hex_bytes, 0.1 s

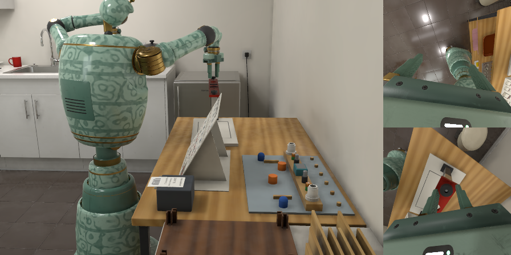R 113 343 2146, -1 100 1, 77 0 63, 40. L -443 240 2234, 0 100 0, 84 0 -54, 110. Base. Camera 609, 0 28 96, 100 2 0

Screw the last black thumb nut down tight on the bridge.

7FC8027FD8048005E4A39800800800800800800000800800800
